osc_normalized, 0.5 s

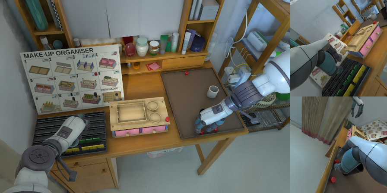R 512 -4 791, 0 5 -100, 25 97 5, 14, tips 21 34 153, 23 83 155, 9 55 93. L 647 506 891, 40 -13 -91, -66 65 -38, 20, tips 21 -38 153, 29 -78 155, 5 -78 154. Base. Camera 223 442 1605, 55 -26 -79, -39 -92 4

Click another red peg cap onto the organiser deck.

[-0.002, 0.001, -0.068, -0.001, 0.005, 0.002, 0.76, 0.000, 0.000, 0.000, 0.000, 0.000, 0.000, 0.000, 0.000, 0.000, 0.000, 0.000, 0.000, 0.000, 0.000, 0.000, 0.66, 0.000, 0.000, 0.000, 0.000, 0.000, 0.000, 0.000, 0.000, 0.000, 0.000, 0.000, 0.000]
